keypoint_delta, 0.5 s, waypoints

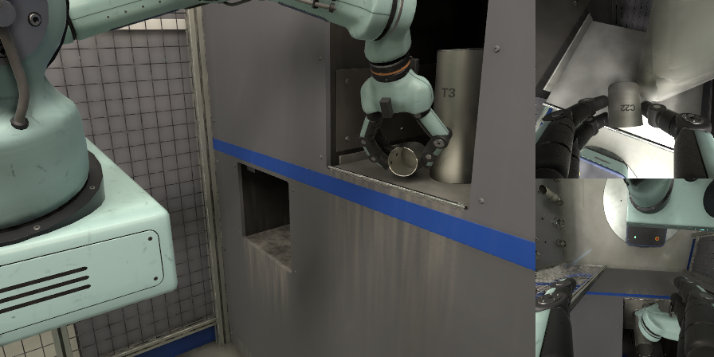R 59 -197 424, 0 100 0, -51 0 86, 152, tips 0 -92 177, 15 90 178, -15 90 178. L 245 178 725, 30 87 39, 79 0 -61, 47, tips 0 35 176, 15 -34 178, -15 -34 177. Camera 559, -1 28 96, 100 5 0

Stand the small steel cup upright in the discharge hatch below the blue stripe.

R500500500t500500500i500500500m500500500 L346495501493497509560466518t500483495i500515497m500513497
